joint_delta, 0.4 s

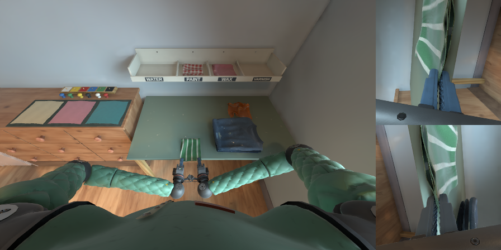R joints 43 35 -119 113 -47 -91 22, 480 -77 770, 96 10 -28, 27 9 96, 6. L joints 33 35 -107 111 -51 -85 15, 478 43 769, 95 -10 -28, -27 9 -96, 5. Torso joints 869. Base. Head 0 52. Camera 135 0 1621, 61 0 -79, 0 -100 0

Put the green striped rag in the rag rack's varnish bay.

R501501500501500501500494 L500501500502501500499501 B500500500
